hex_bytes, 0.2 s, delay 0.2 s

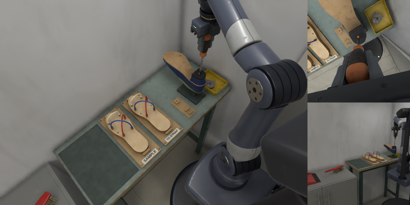R 154 552 614, 0 100 -1, 87 0 49, 29. Base. Camera 884, -6 83 55, 100 7 0

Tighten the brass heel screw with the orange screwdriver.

80180280C80E7FD8BFFFF800800800
